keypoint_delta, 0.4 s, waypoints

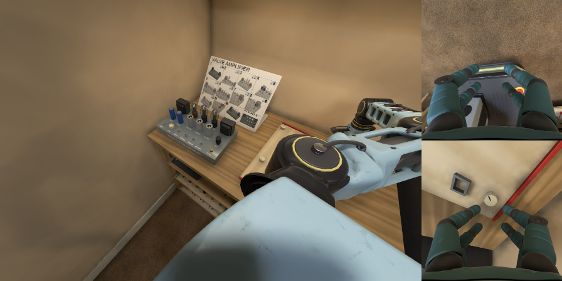R 623 524 399, 21 98 -4, 17 0 99, 35, tips 18 -26 131, 19 25 131, -19 25 131, -19 -25 131. L -217 981 -309, 7 100 -7, -60 10 79, 40, tips 19 28 131, 19 -28 131, -19 -28 131, -19 27 131. Base. Head -47 50. Camera 1399, 0 77 64, 100 0 0

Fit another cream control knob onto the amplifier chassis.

R496521500499501495501500504i500500500m500500500r500500500 L500500500503500496497501504t500500500i500500500m500499500r500501500 B500500500
